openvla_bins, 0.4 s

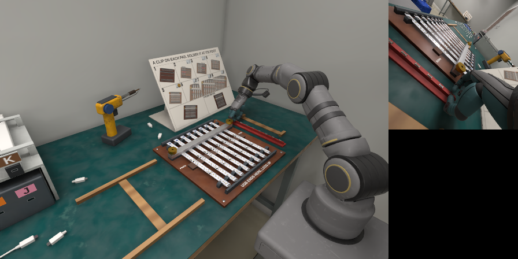R 182 -38 926, -2 85 52, -79 31 -53, 3, tips 15 28 90, 15 51 91, 5 37 62. Base. Camera 450, 2 -85 -52

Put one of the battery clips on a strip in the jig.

127 127 128 128 128 128 0 128 131 128 128 124 128 128 128 128 128 128 128
